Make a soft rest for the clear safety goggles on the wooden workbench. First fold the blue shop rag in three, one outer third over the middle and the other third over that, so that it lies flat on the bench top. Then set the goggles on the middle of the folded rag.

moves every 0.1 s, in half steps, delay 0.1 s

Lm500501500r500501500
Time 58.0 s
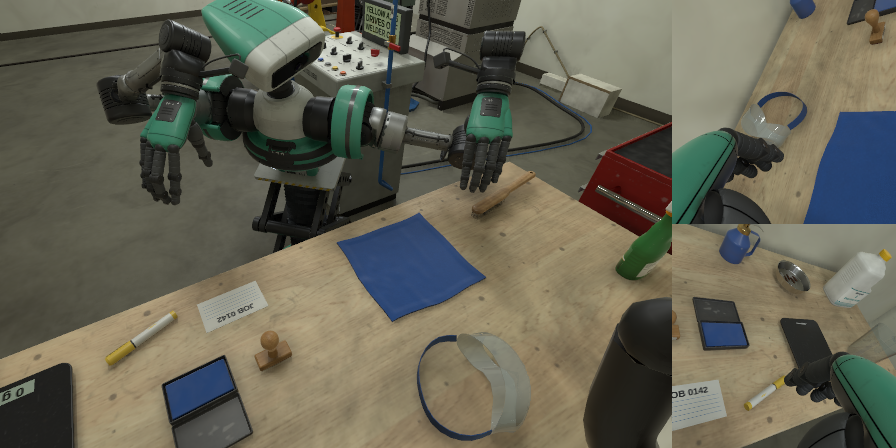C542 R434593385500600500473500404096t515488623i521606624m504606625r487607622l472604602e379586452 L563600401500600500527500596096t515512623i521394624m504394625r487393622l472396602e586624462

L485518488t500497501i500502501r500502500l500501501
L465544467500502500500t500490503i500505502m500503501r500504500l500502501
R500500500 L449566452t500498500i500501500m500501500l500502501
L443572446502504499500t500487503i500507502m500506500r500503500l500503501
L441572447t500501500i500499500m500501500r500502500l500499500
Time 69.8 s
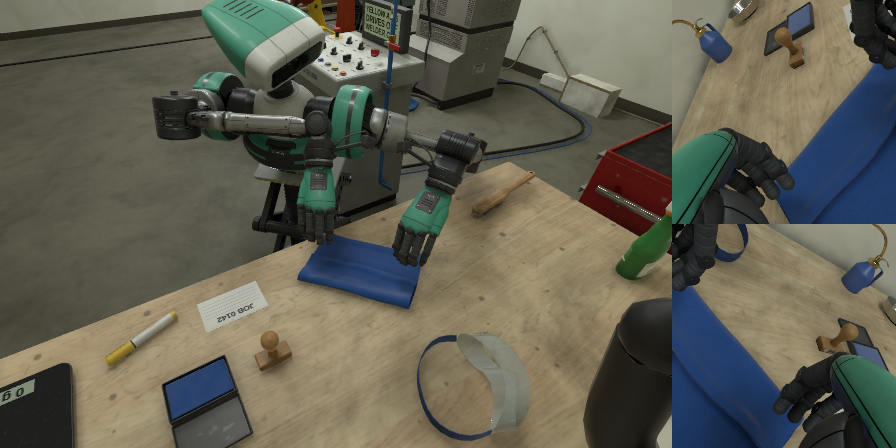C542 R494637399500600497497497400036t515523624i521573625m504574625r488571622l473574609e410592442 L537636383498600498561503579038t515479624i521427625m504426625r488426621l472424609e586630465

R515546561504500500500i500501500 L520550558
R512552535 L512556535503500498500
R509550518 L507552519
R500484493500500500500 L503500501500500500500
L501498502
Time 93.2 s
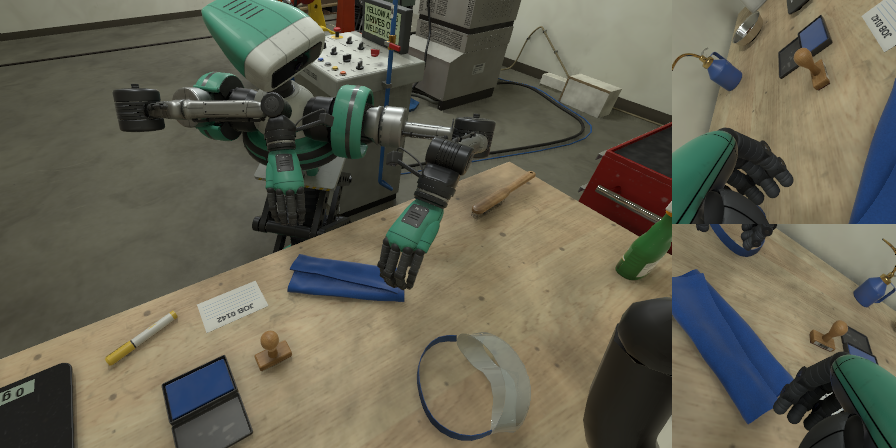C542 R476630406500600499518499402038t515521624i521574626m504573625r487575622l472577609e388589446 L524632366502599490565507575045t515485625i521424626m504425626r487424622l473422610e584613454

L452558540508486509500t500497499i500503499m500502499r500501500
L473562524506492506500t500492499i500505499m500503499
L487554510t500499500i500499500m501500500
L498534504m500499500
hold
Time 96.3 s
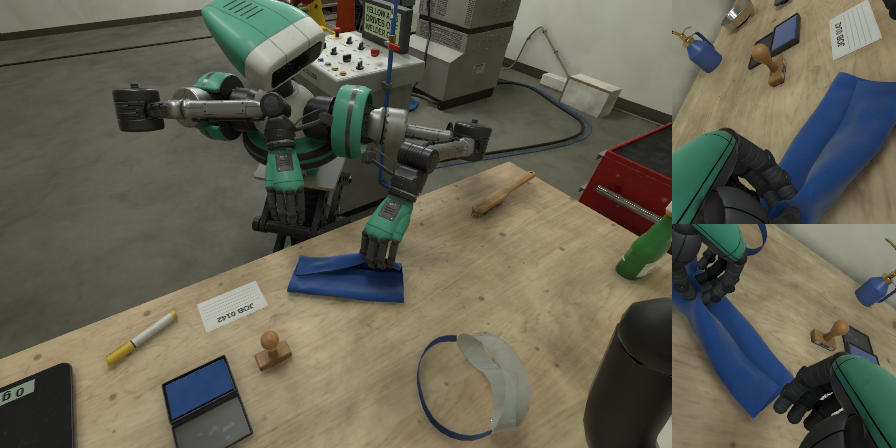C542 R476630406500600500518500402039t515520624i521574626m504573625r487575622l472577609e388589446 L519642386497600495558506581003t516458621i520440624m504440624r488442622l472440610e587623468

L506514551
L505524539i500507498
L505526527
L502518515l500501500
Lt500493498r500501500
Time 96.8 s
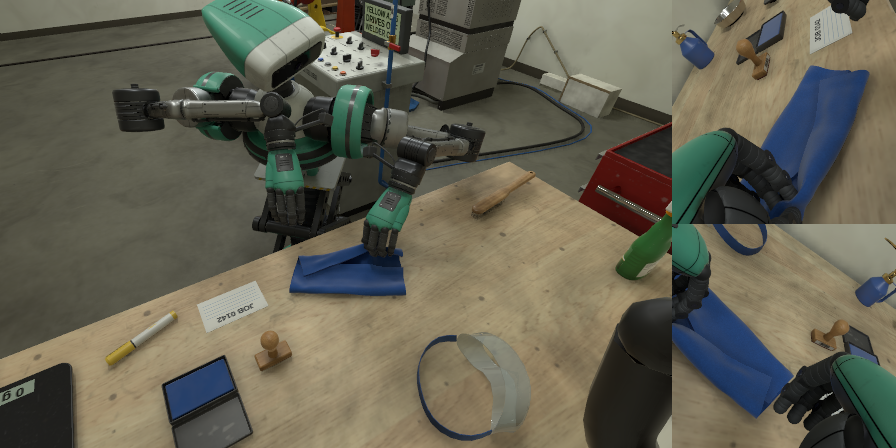C542 R476630406500600500518500402039t515520624i521574626m504573625r487575622l472577609e388589446 L521647395497600495559506581003t517458621i521440625m504440624r488443622l472441610e588629477

hold
hold
L500500500m500503500
Lt500496499i500505499m500501500r500498500l500499500
Lt499507501i500497500m500494500r500491500l499491500
Lt498520502i500488500m500487500r500483500l500484500
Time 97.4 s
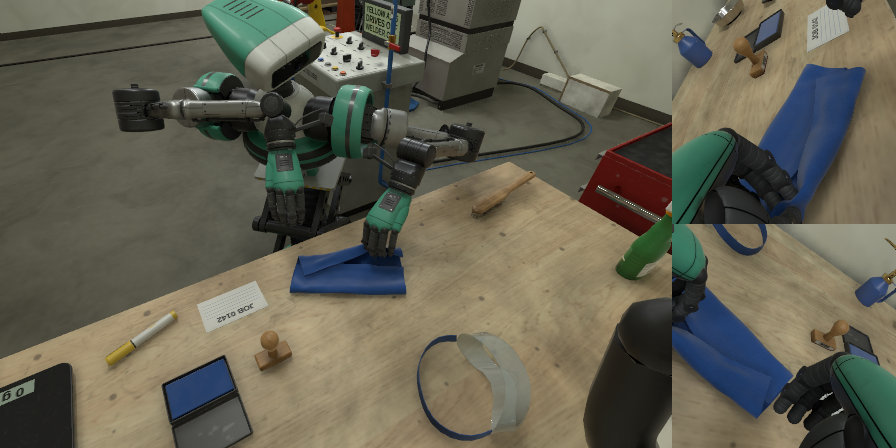C542 R476630406500600500518500402039t515520624i521574626m504573625r487575622l472577609e388589446 L520647395497600495559506581003t517458622i521439625m504440625r488443622l472441610e588629477

Lt499524502i500485500m500485500r500487500l500488500
Lm500490501r500489500l501489499
hold
hold
hold
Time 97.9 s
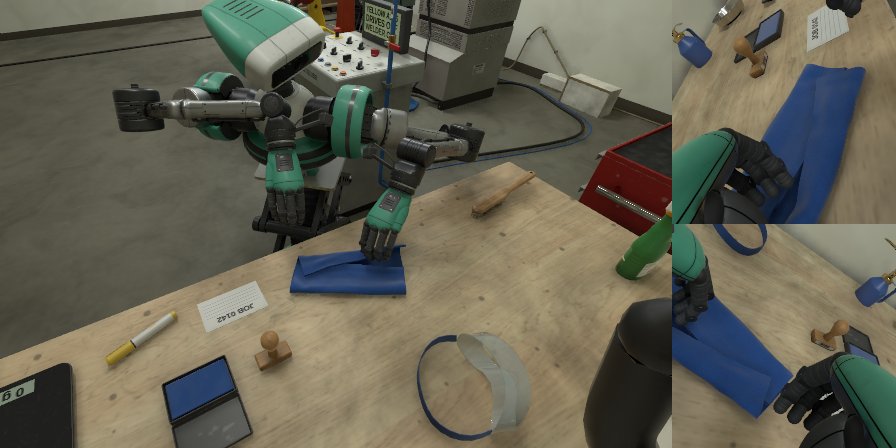C542 R476630406500600500518500402039t515520624i521574626m504573625r487575622l472577609e388589446 L520647395497600495559506581043t515482624i521424625m504424625r487425622l472423609e588629477

L500490500t500502500i500498500m500498499r500497500l500497500
L500476500m500498499
L500458500t500501500i500499500m500499500r500499500l500499500
L502444499
L513442499
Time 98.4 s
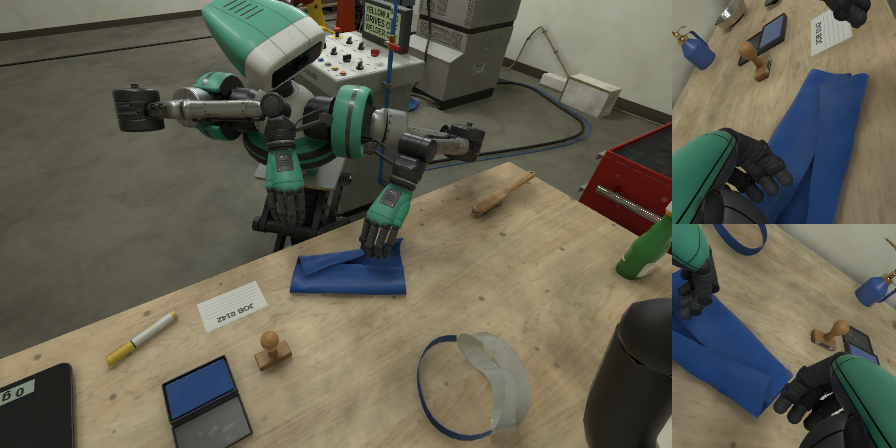C542 R476630406500600500518500402039t515520624i521574626m504573625r487575622l472577609e388589446 L521643395497600495559506581047t515484624i521423625m504422625r487421622l472420609e588628475

L528454504
L530472507
L519486504
hold
hold
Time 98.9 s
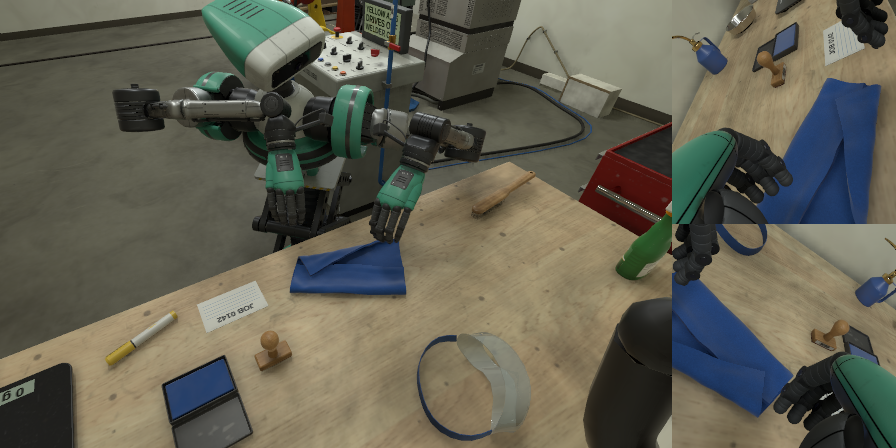C542 R476630406500600500518500402039t515520624i521574626m504573625r487575622l472577609e388589446 L526633395496600495559506581046t515484624i521423625m504422625r487422622l472420609e588628473

hold
R516508481500492500500t500497500i500503500m500503500r500502500l500502500
R532518461500484500500
R539526450500480500500t500492500i500508500m500508500r500508500l501506500
R538526448500480500500t500498500i500502500m500502500r500502500l500502500
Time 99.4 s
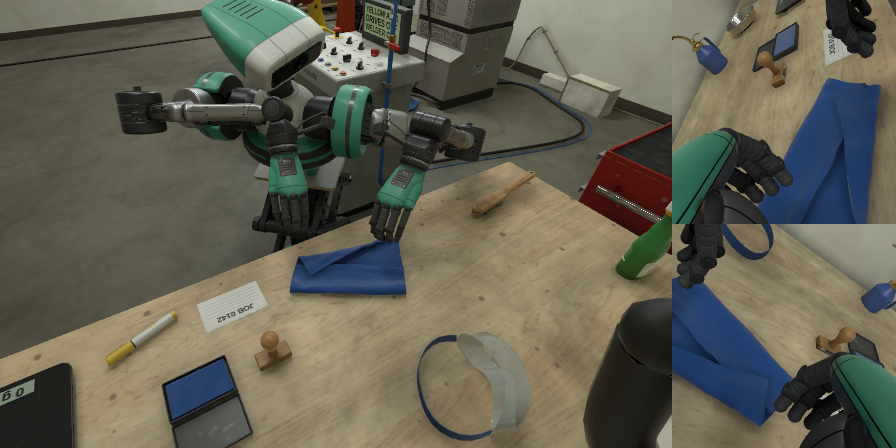C542 R479632402500600500523500403043t515518624i521576626m504576625r487576622l472578609e390591445 L525633395497600495559506581046t515484624i521423625m504422625r487422622l472420609e588628473

R536532452500482500500t500494500i500505500m500506500r500506500l500505500
R531538459499484498500t500498500i500501500m500502500r500502500l500503500
R522546472497488499500t500492500i500507500m500507500r500507500l500508500
R513550483t500489500i500511500m500511500r500511500l500510498
R506546494t500484500i500516500m500516500r500515500l500512496
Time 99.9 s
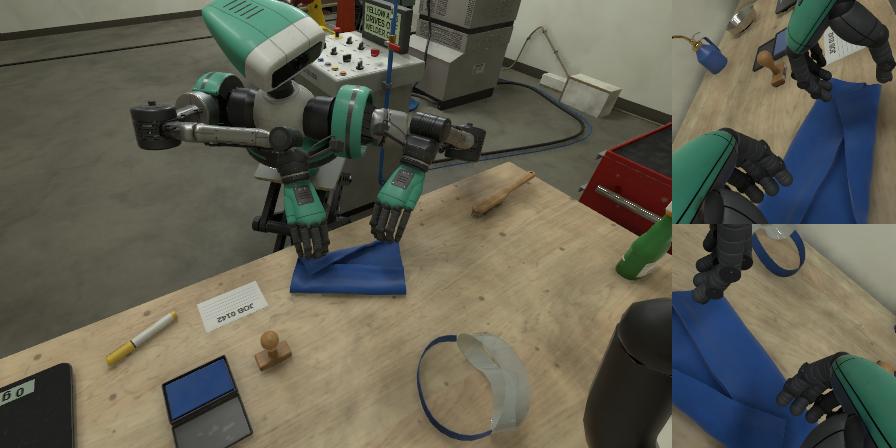C542 R487640391499600500537500407057t515511624i521583626m504583625r487583622l472586610e397597441 L526633395497600495559506581046t515484624i521423625m504422625r487422622l472420609e588628473

R501536502t500483499i500515499m500517500r500516499l500511495
R499526506t501486499i500511499m500514500r500514499l500509496
R497520507i500507499r500508500l499507496
R496512509i500504499r500504500
R494506518t500499500
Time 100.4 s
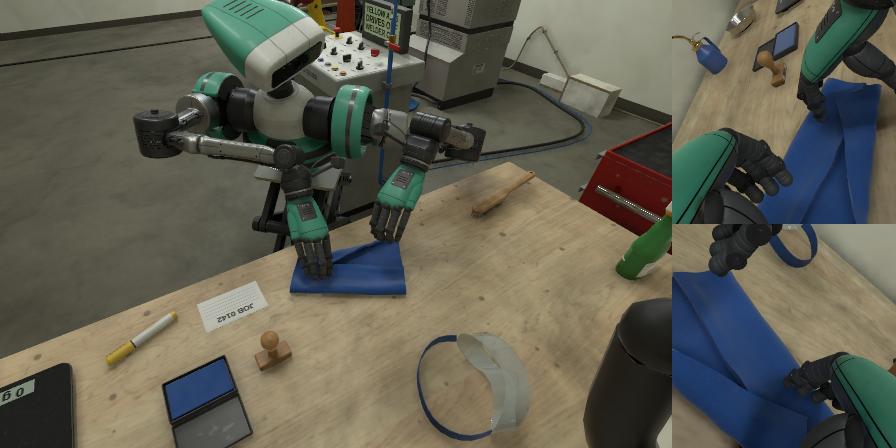C542 R487650391500600499538500407096t515488623i521605625m504606625r487606622l472602603e397601441 L526633395497600495559506581046t515484624i521423625m504422625r487422622l472420609e588628473

R494500525l500501500
R492498529l500501500
R490498537
R486500546
R484498550
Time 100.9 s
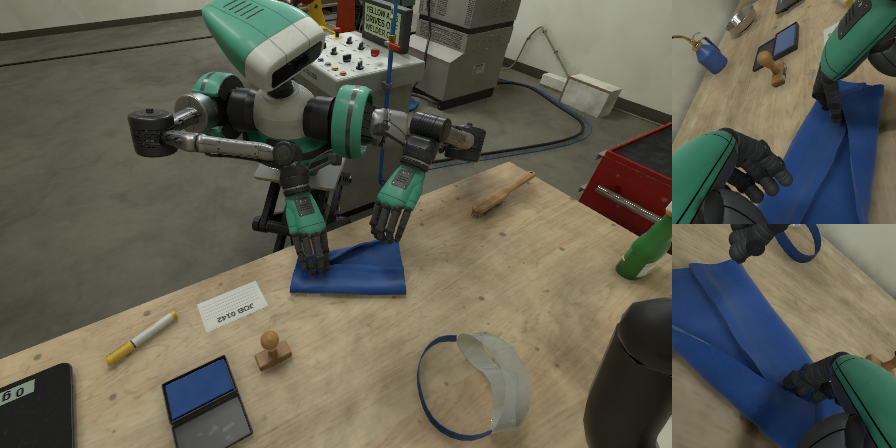C542 R486650397500600499538499407096t515488623i521604625m504606625r487607622l471605602e394600441 L526633395497600495559506581046t515484624i521423625m504422625r487422622l472420609e588628473

R485498552
R485498552
R485498552
R485494547
R489488540t500503501i500498501m500497500r501497500l500498501
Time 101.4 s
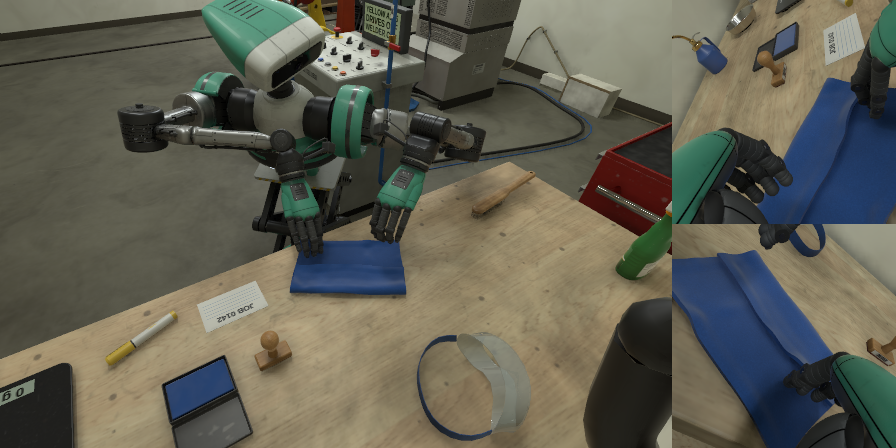C542 R482650410500600499538499407096t515488623i521604625m504606625r487607622l472604602e388599443 L526633395497600495559506581046t515484624i521423625m504422625r487422622l472420609e588628473

R492478521t500505502i500495501m500495500r501495500l501496502
R498468504t500507501i500493500m500493500r500493500l501495503 L501502502t500498500i500502500m500502500r500502500l500502500
R499468484503504501500t500511501i500490500m500490500r500490500l500495502 L508510514502494499500t500495500m500501500e501502521
R503474470502508499500t499512500i500490500m500488500r500488500l500493503e515496498 L517522527505488497500t500498500m500502500r500502500l500502500e499514529
R506486464500510500500t499511500i500489500m500488500r500488500l500492503 L519532535507486496500t500498500i500501500e498520539
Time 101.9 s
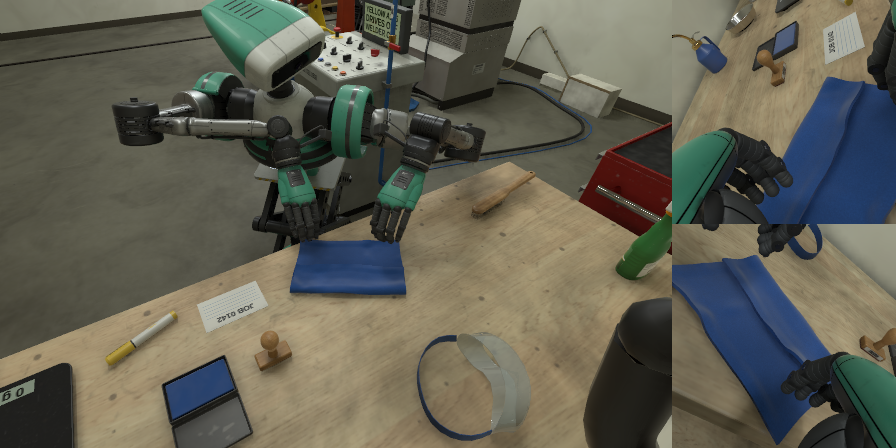C542 R480644413500600500536500407081t516498625i521593626m504596625r488596622l473596606e387595445 L527634397497600496556505582042t515481624i521424625m504424625r487424622l472422609e588629477

R504500462500510500500t500510500i500489500m500488500r500488500l500491502 L517540532505488497500t500493499i500504499m500503499r500501500
R502504466500510500500t500511500i500490500m500488500r500488500l500488501 L511540521503492498500t500498500i500501500m500501500
R501512476500508500500t500510500i500489500m500488500r500488500l500487500 L506542513t500493499i500504500m500502500
R501508487t500509500i500495500m500495500r500495500l500495500 L501526506502498499500t500504501i500499501m500500501
Rt500502500i500496500m500495500r500496500l500496500
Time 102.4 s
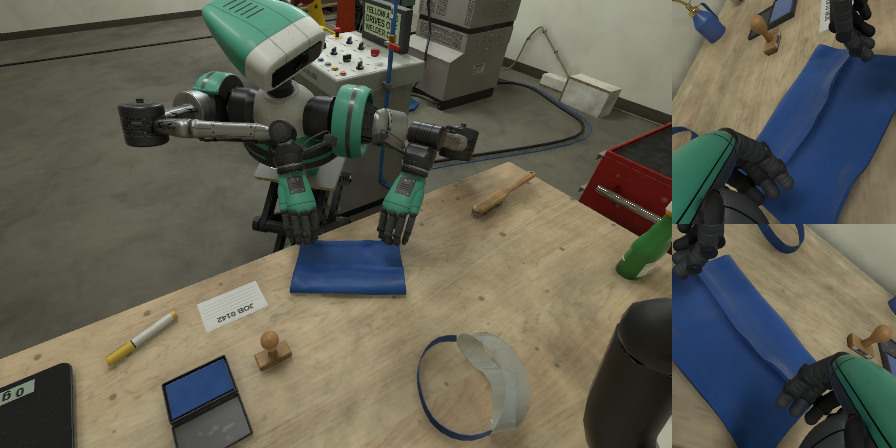C542 R481644405500600500529500404047t515515625i521576626m504577625r488577622l473578609e390596443 L530645403499600500550501587034t515476623i521428625m504426625r487425622l472422609e587634485

Rt500503500m500498500 Lm500499500
Rt500501500i500497500
Rt501508499i500495499m500498499
R506508501t500502500i500500499m500499500 L501508502
R516522507i500502500 L503524505
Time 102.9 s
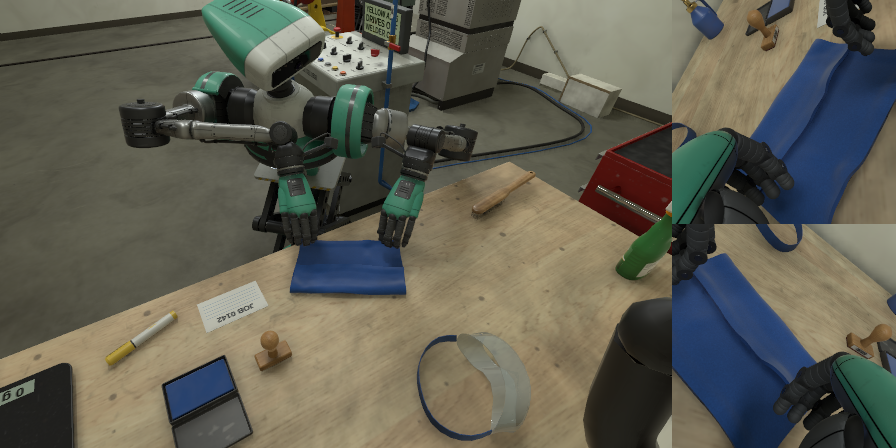C542 R481644405500600500528500404036t515521624i521571625m504573625r488575622l473576609e390596443 L530645403500600500550500587040t515481625i521426626m504425625r488425622l472422609e587634485

R519532507m500501500 L503534508
R513532506t500499500 L501534506
R503526501 L499528503
R498520501 L498520501
R499512498t500501500i500499500m500499500r500496500l500496500 L499512498t500499500i500501500m500501500r500505500l500505500
